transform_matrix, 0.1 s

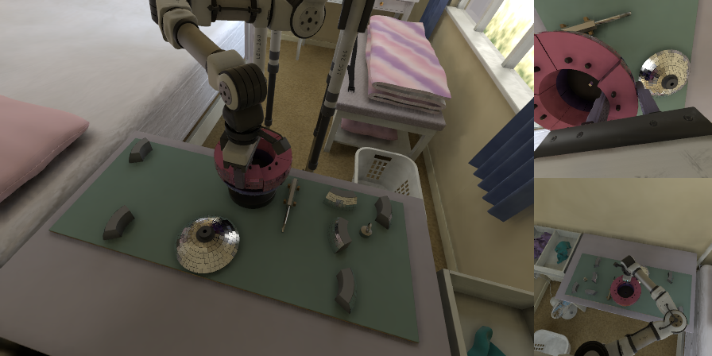R 707 -25 159, 1 0 -100, 100 0 1, 44. Base. Camera 1069 97 604, -64 -12 -76, -26 96 7
matrix: -0.003 1.000 0.005 0.707 1.000 0.003 0.001 -0.025 0.001 0.005 -1.000 0.159; gripper: 0.044
base: 0.000 0.000 0.000

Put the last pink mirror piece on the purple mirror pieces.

matrix: -0.002 1.000 0.005 0.706 1.000 0.002 -0.001 -0.025 -0.001 0.005 -1.000 0.157; gripper: 0.041
